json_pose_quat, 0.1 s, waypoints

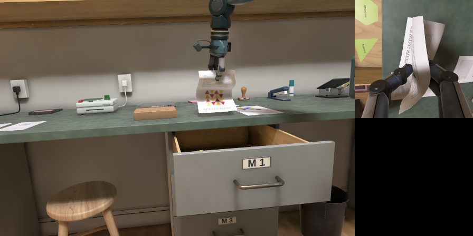R 559 323 330, 21 4 -98, 95 21 21, 0, tips 0 -8 122, 10 6 122, -10 6 122. Camera -228 532 336, 98 -8 -18, -9 -99 -5
{"arm": {"position": [0.559, 0.323, 0.330], "rotation": [0.067, 0.624, 0.774, 0.083], "gripper": 0.000, "thumb": [0.000, -0.008, 0.122], "index": [0.010, 0.006, 0.122], "middle": [-0.010, 0.006, 0.122]}}

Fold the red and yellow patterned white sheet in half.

{"arm": {"position": [0.547, 0.323, 0.330], "rotation": [0.066, 0.622, 0.775, 0.083], "thumb": [0.000, -0.004, 0.121], "index": [0.010, 0.002, 0.120], "middle": [-0.010, 0.002, 0.120]}}
